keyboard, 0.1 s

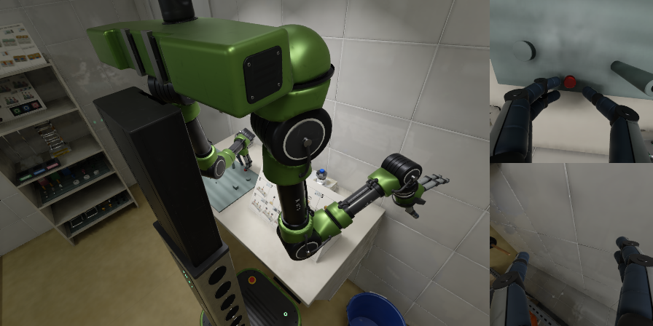R 537 644 543, 82 50 26, 43 -86 28, 126, tips 0 -75 146, 12 74 147, -12 74 147. L -109 890 1120, 4 100 -4, -66 5 75, 32, tips 0 25 145, 12 -24 147, -12 -24 146. Base. Camera 939, -7 61 79, 99 12 0

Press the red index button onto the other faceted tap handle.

-
